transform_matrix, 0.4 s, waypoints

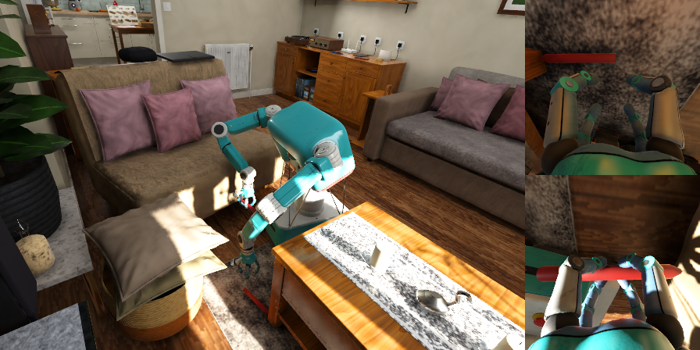R 339 -150 240, 0 0 -100, -44 -90 0, 27, tips 0 -20 122, 20 0 122, 0 20 122, -20 0 122. L 457 221 123, -3 14 -99, 90 -42 -9, 55, tips 0 34 123, 34 0 123, 0 -34 123, -34 0 124. Base. Camera 817 1096 1271, -35 -78 -52, -92 38 6
right matrix: 0.896 -0.445 -0.002 0.339 -0.445 -0.896 0.000 -0.150 -0.002 0.001 -1.000 0.240; gripper: 0.027; thumb: 0.000 -0.020 0.122; index: 0.020 0.000 0.122; middle: 0.000 0.020 0.122; ring: -0.020 0.000 0.122
left matrix: 0.430 0.902 -0.031 0.457 0.896 -0.423 0.136 0.221 0.109 -0.086 -0.990 0.123; gripper: 0.055; thumb: 0.000 0.034 0.123; index: 0.034 0.000 0.123; middle: 0.000 -0.034 0.123; ring: -0.034 0.000 0.124
base: 0.000 0.000 0.000

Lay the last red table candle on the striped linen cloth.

right gripper: 0.012; thumb: 0.000 -0.009 0.117; index: 0.004 -0.002 0.114; middle: 0.003 0.004 0.114; ring: -0.004 -0.002 0.114
left matrix: 0.399 0.917 -0.015 0.468 0.903 -0.390 0.179 0.276 0.158 -0.085 -0.984 0.051; gripper: 0.056; index: 0.034 0.000 0.124; middle: 0.000 -0.035 0.123; ring: -0.034 0.000 0.123
